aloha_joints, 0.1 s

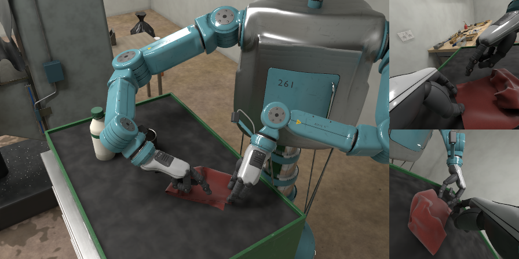R joints 62 58 -61 82 122 -68 -74, 481 -263 29, 2 24 -97, 10 96 25, 0, tips 33 78 94, 28 110 122, 5 41 64. L joints 66 0 -83 98 22 -84 106, 438 -149 18, 4 -41 -91, -100 -10 0, 16, tips 14 -25 124, 15 -68 126, 7 -44 74. Torso joints 360. Camera 1059 -100 687, -78 -18 -61, -23 97 0
[1.157, -0.002, -1.453, 1.704, 0.378, -1.471, 1.848, 0.17, 0.014, -0.025, 0.124, 0.015, -0.068, 0.126, 0.007, -0.044, 0.074, 1.078, 1.011, -1.062, 1.436, 2.129, -1.195, -1.297, 0.00, 0.033, 0.078, 0.094, 0.028, 0.110, 0.122, 0.005, 0.041, 0.064, 0.360]

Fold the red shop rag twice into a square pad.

[1.151, -0.005, -1.457, 1.700, 0.369, -1.472, 1.855, 0.17, 0.015, -0.025, 0.124, 0.015, -0.068, 0.126, 0.007, -0.043, 0.073, 1.077, 1.011, -1.062, 1.436, 2.129, -1.195, -1.298, 0.00, 0.033, 0.078, 0.094, 0.028, 0.110, 0.122, 0.005, 0.041, 0.064, 0.360]
